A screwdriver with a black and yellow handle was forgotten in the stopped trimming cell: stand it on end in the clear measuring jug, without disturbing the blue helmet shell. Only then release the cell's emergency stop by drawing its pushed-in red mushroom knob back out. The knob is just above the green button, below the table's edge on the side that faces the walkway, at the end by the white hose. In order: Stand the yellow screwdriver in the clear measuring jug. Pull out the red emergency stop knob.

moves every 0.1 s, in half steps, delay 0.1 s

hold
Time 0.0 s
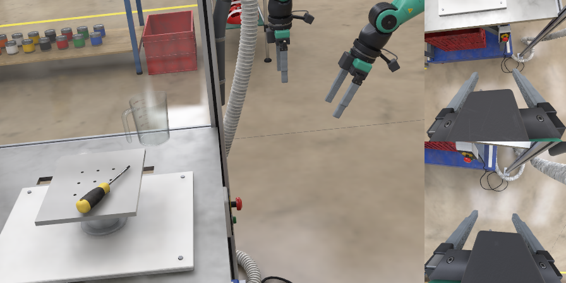C529 R534660620500600500496500600080e572555640 L558659559452588498497500600080e638570562

hold
R500502502
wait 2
R500500500
hold
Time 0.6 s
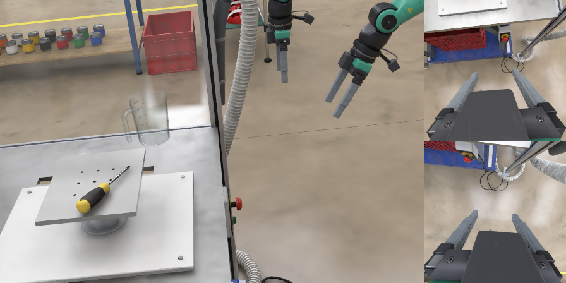C529 R534660621500600500496500600080e572555640 L558659559452588498497500600080e638570562

hold
hold
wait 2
R507514516498500504500
R514530535498500508500
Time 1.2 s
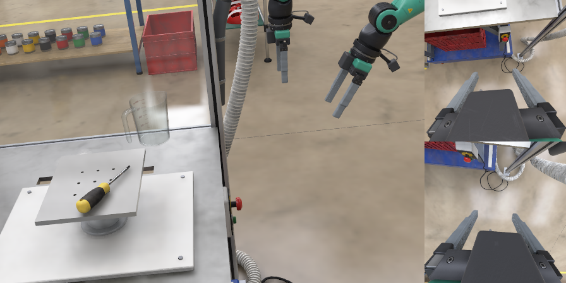C529 R534660621500600500496500600080e572555640 L558659559452588498497500600080e638570562

R525542557495500514500
R530546572495500518500
R539546586493500522500
R551542599495500524500
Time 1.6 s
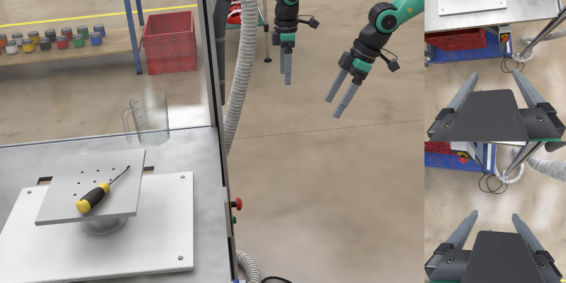C529 R537666629494600498496502600080e581562646 L558659559452588498497500600080e638570562

R562532604497500526500
R572518604498500528500
R581502597500500528500
R585486589502500528500
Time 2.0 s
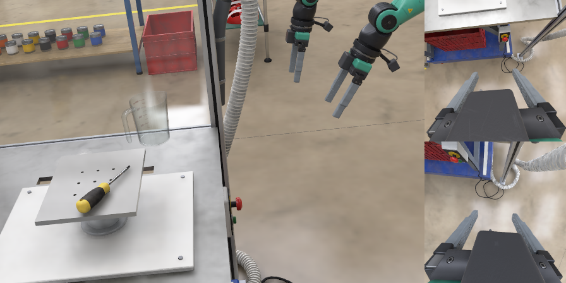C529 R546670644481598495496504600080e601571657 L558659559452588499497500600080e638570562

R586472575502502528500
R583462561505502526500
R573458548505502522500
R562458537507502518500
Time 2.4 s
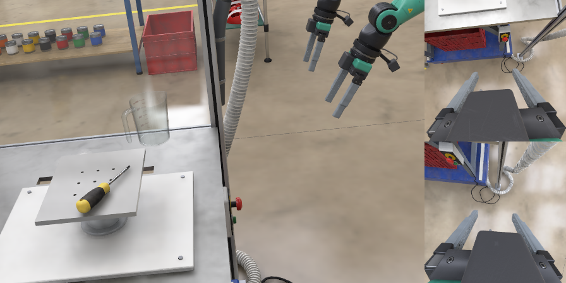C529 R559667655467594496496503600080e625572662 L558659559452588499497500600080e638570562

R543468524
hold
hold
R502498502500500502500
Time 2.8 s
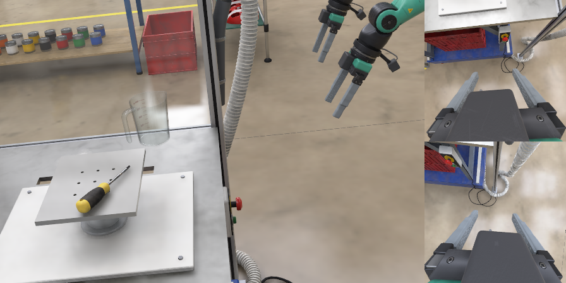C529 R566662659462592499497500600080e638569663 L558659559452588498497500600080e638570562

hold
hold
hold
hold
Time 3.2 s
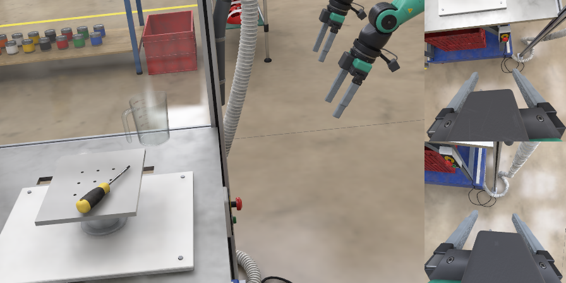C529 R566662659461592499497500600080e639569662 L558659559452588498497500600080e638570562

B502501495
B504504487
B507507476
B511510466
B514513456
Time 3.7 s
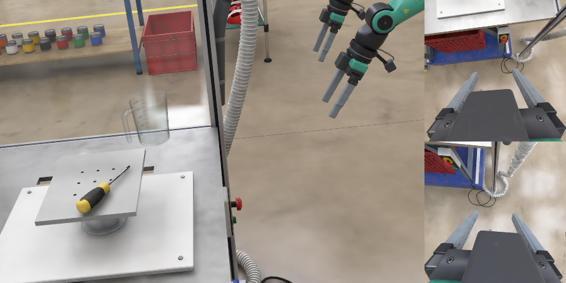C529 R566662659461592500500500600080e639569660 L555659560452588500500500600080e635570560

B517515447
B519517439
R500500500 B522518433
B524520427
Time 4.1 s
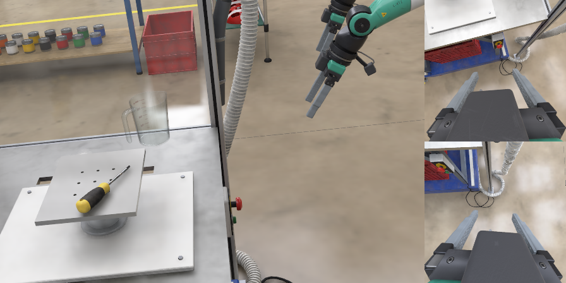C529 R567662660461592506514500599080e640569651 L542659563453588507514500599080e621570552

B526521421
B527523417
B528523415
B529523414
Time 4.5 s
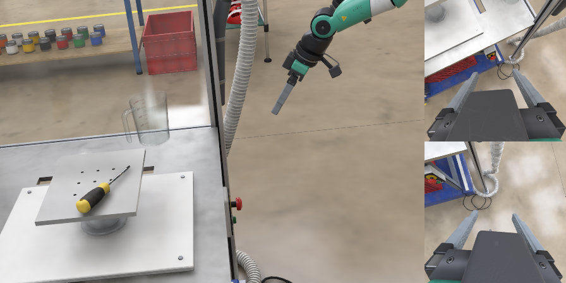C529 R569662661463592514535500594080e637569636 L523659573455588517535500594080e598570544

B529523414
B528523415
B527523417
B526521421
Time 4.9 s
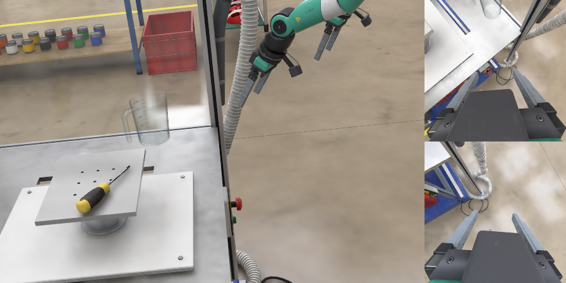C529 R570662662468592522557500582080e631569621 L504659587460588527557500582080e570570542

B524520426
B522518432
B519517439
B517515447
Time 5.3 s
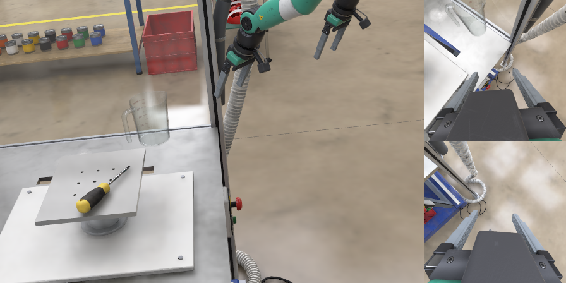C529 R572662663473592529573500568080e623569610 L492659603467588535573500568080e546570545

B514513456
B511510466
B507507476
B504504485
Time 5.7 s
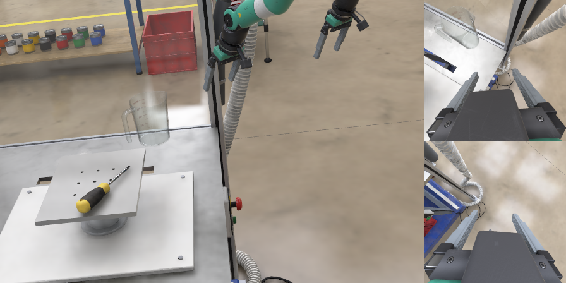C529 R573662663477592532581500558080e617569604 L486659614472588539581500558080e532570549

hold
hold
hold
hold
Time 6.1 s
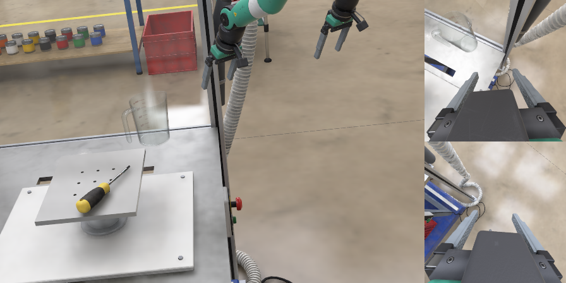C529 R574662663478592533583500556080e616569602 L485659617473588540583500556080e530570550

L487500501500494500500
L476502500500488497500
L464504499500482497500
L456506496500478497500
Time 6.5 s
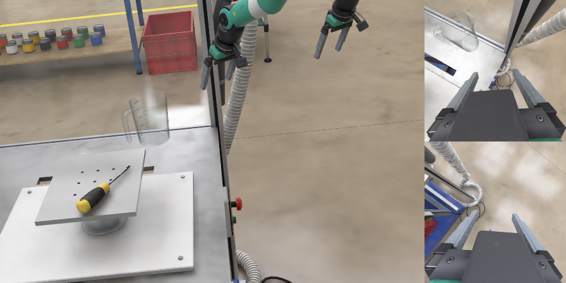C529 R574662663478592532583500556080e616569603 L484659617473588539582500558080e530570551

L450508494500474497500
L443506494500472497497
L436506494500470497500
L431504491500468497500
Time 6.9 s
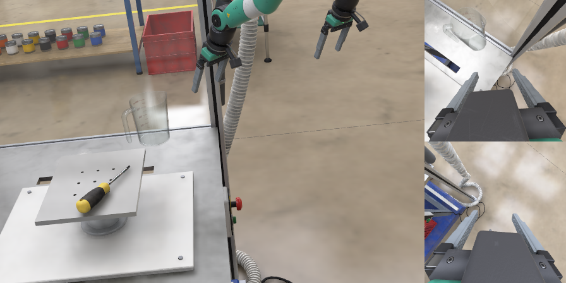C529 R574662663478592533583500556080e616569602 L476660616469588535573498569080e528571555

L426506487500466497500
L424506483500464497500
L421506476501462496500
L419504470499462494497
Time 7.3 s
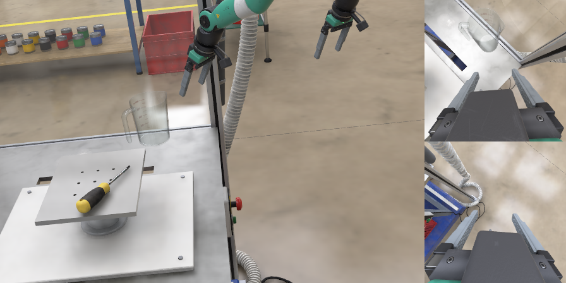C529 R574662663478592533583500556080e616569602 L465661614465589529560497580077e524572561

L413502463499460494500
L411502457500458497500
L407498452500456497500
L406494446500454497500
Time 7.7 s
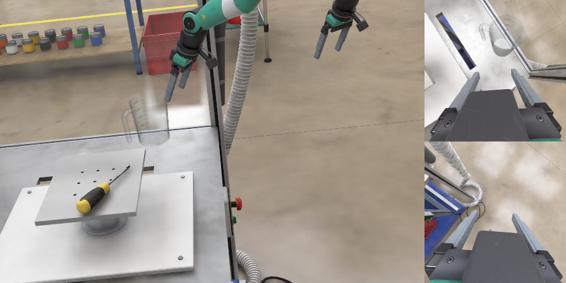C529 R574662663478592532583500556080e616569602 L452661609462590522542495591074e518572567

L402488438501454496500
L403486429501454496497
L406486422501452496500
L411488415501452496495
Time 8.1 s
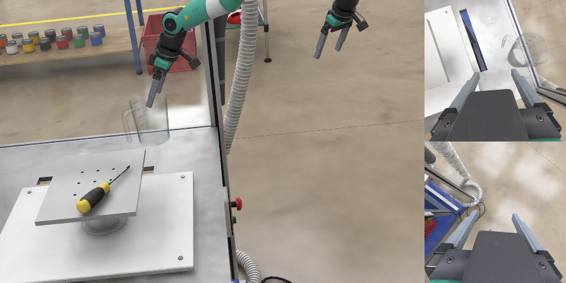C529 R574662663478592532583500556080e615569602 L437660600460591514519494598074e510572571

L415488409501452496500
L418486401500452497500
L421482393500450497500
L427478385500450497500
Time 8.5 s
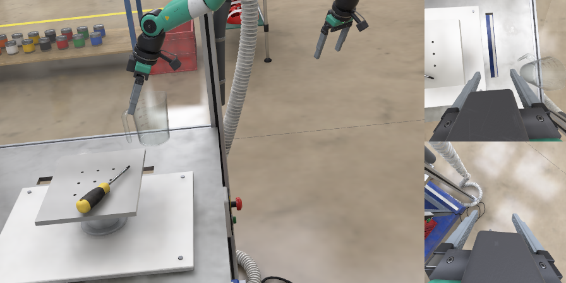C529 R574662663478592532583500556080e615569602 L424658587460592504494493600069e500570571

L433476380501450498500
L440474373501452498497
L446472369501452498500
L451470368501452498500
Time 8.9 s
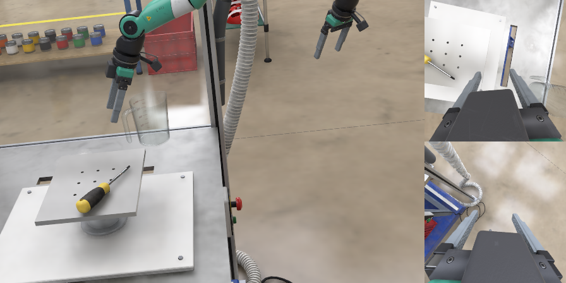C529 R574662663478592532583500556080e615569602 L414655569461592495468492595066e491567569

L458468368502454497500
L467466369502454497500
L475468372500456497500
L483470375500458497497
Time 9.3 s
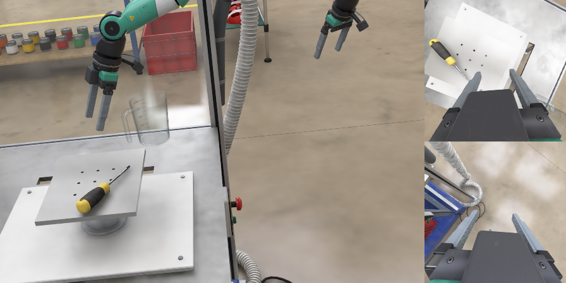C529 R574662663478592532583500556080e615569602 L407650549465593488446491584066e482563563

L490470378500458497500
L496468380501460498496
L501466384501462498500
L505468389500464500500
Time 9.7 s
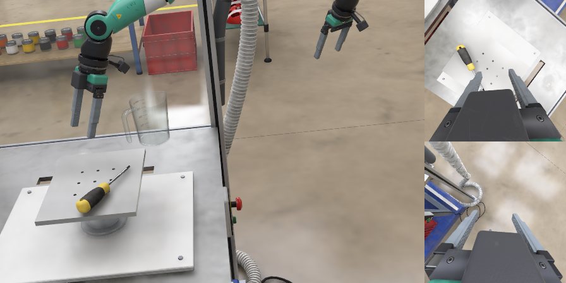C529 R574662663478592532583500556080e615569602 L405646533469593481431491572062e476558556

L509470394500466500500
L510472399500468500500
L513474409501470498500
L513472416501472498497
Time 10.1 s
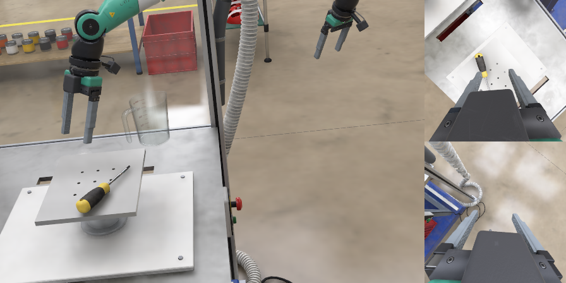C529 R574662663478592532583500556080e615569603 L406641516473593477419491558062e473554549

L515474423501474498497
L518476429500476500500
L516484450
hold
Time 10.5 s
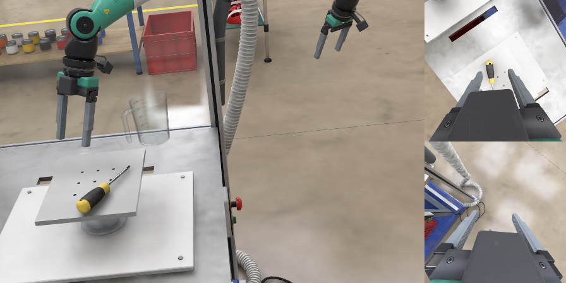C529 R574662663478592532583500556080e615569603 L408638504477594474412491546059e470550543

hold
hold
hold
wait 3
R500504500 L500502500e497502500
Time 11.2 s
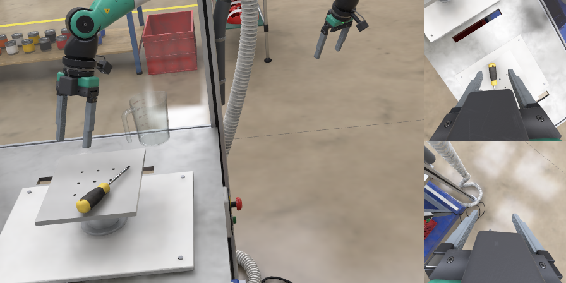C529 R574662663478592532583500556080e616569603 L409636500478594473410491543059e471550542

R500514500e500514500 L500512500e497510500
R500530500e500530500 L500528500e497526500
R500548500e499544502 L500548500e492534497
R500562500e497554505 L500562500e483532493
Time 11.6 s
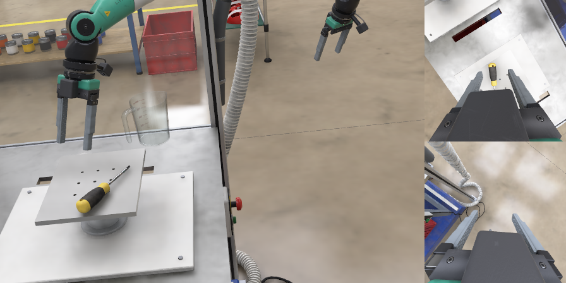C529 R574664663478592533583500556080e615570603 L409639500478594473410491543059e471551541

R500562500e498556503 L500564500e483536493
R500560500e499556502 L498560499e487540494
R500556500e500556500 L498558499e492548497
R500556500e500558500 L500558500e497554500
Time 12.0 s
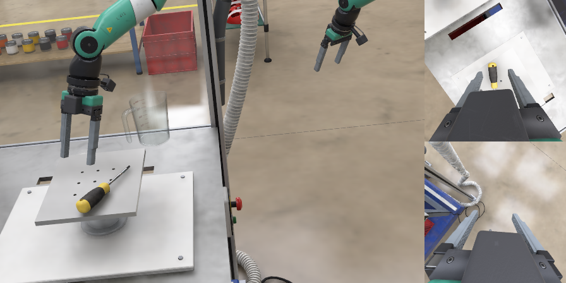C529 R574672663478592533583500556080e615578603 L409647500478594473410491543059e469556541

R500556500e501558498 L500556500e500558500
R500558500e500558500 L500556500e497554500
R500556500e501556498 L500554500e502558501
R500556500e500556500 L500556500e497554500
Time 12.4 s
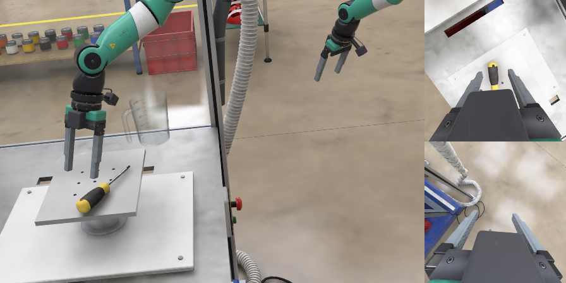C529 R574682663478592533583500556080e615587603 L409657500478594473410491543059e468564540

R500554500e501556498 L500554500e500556500
R501548498e503554495 L500548500e508568506
R501534498e506546492 L500534500e518570510
Le516552509
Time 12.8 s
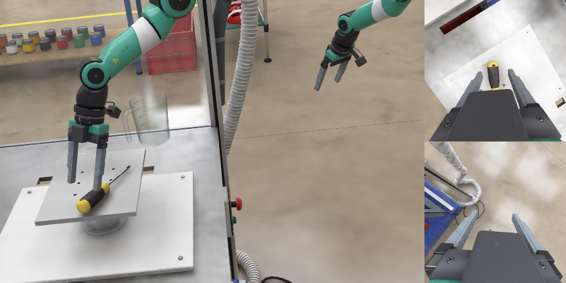C529 R574690663478592532583500556080e615595603 L409665500478594473410491543059e468573540

hold
L500502500
hold
hold
R499502502 L500502500e497502500
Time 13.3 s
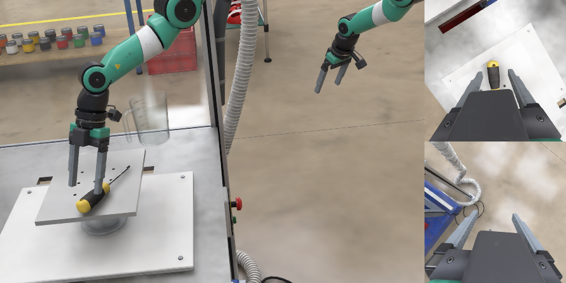C529 R574692663478592532583500556080e616598602 L409666500478594473410491543059e471579542

R499512502e500514500 L500512500e497512500
R500530500e500530500 L500530500e497528500
R500546500e499546502 L500546500e496540499
R500554500e500554500 L500554500e496548499
R500550500e501552498 L500550500e500554500
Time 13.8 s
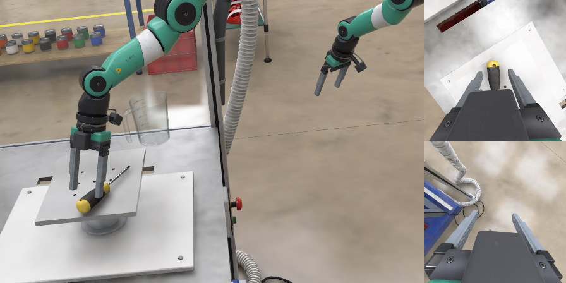C529 R574694663478592532583500556080e615601603 L409669500478594473410491543059e470582541

R500534500e501538498 L500534500e502540501
Re501522498 Le502524501
hold
hold
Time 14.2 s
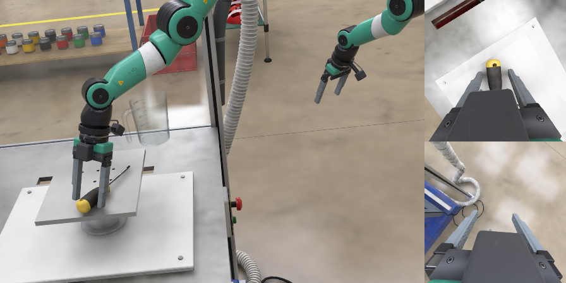C529 R574701663478592532583500556080e616608602 L409676500478594473410491543059e471589541

hold
hold
L503502500500500500485
L503502500500500500460
L503502500500500500460
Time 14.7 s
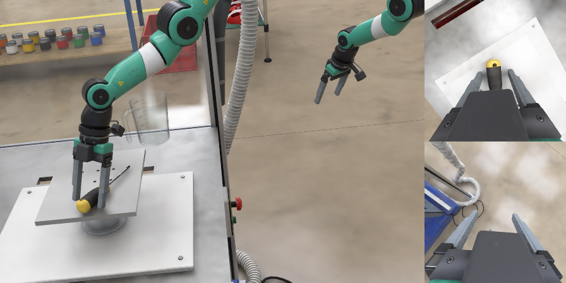C529 R574701663478592532583500556080e616608603 L409676500478594473410491543059e471589541

L503500500500500500460
L500500500500500500466
hold
L500500500
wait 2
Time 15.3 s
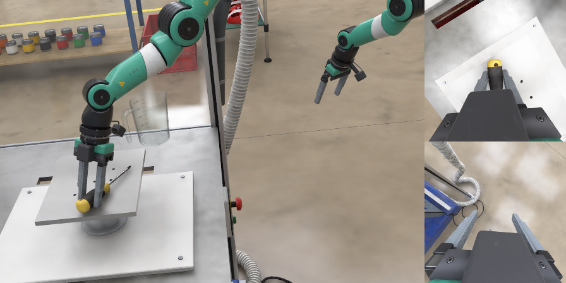C529 R574701663478592533583500556080e616608603 L410676500478594473410491543033e471589542

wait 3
R500496500 L500494500
R500482500e500484500 L500482500e500482500
R500464500e500464500 L500464500e498464499
R500450500e500448500 L500448500e498446499
R500446500e499444502 L500444500e498440499
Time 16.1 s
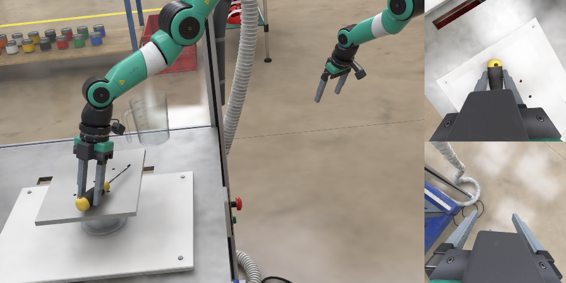C529 R574700663478592533583500556080e616606602 L410675500478594473410491543033e471588542

R500454500e499452502 L500452500e498450499
hold
hold
hold
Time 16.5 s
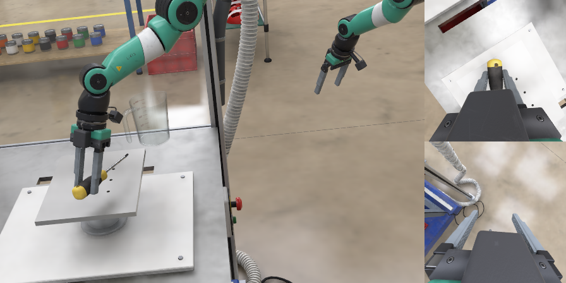C529 R574692663478592532583500556080e616599603 L410667500478594473410491543033e471580542

L500498500
hold
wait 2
L492490497498500503500
L485480494494500505500
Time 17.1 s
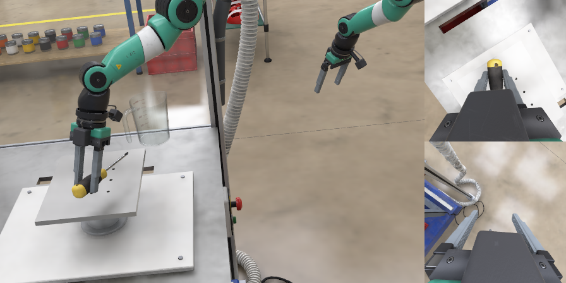C529 R574691663478592532583500556080e616598603 L410666500478594473410491543033e471580542

L477474494491502509500
L473472496489502509500
L471472497488502511500
L468472497486502512500
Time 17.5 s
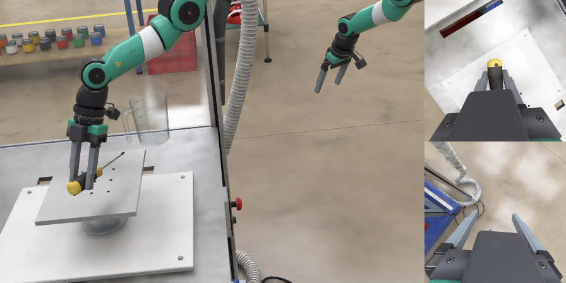C529 R574691663478592533583500556080e616598602 L407663499474592469411490544033e473582543

L466472503485502514500
L464472509484504513500
L464470516482506515500
L462468522482506515500
